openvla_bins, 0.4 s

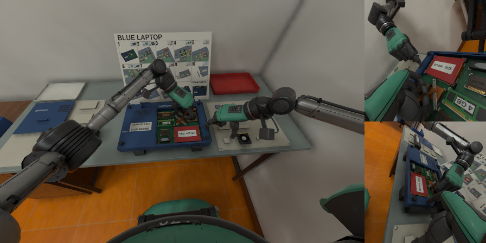R 142 36 491, -4 59 81, -91 -36 21, 62, tips 15 -5 124, 15 100 125, 6 43 75, -10 40 66, -21 39 60. L 10 -20 560, 8 63 78, -90 -30 33, 0, tips 19 -37 105, 21 -55 108, 7 -43 66, -10 -40 59, -21 -40 53. Base. Head -6 46. Camera 454, 1 -60 -80

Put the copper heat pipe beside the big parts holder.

128 128 128 128 128 128 124 128 128 128 128 128 128 128 128 128 128 128 128 128 128 128 128 126 126 128 128 128 0 128 128 128 128 128 128 128 127 125 128 127 127 128 127 127 128 128 128 128 128
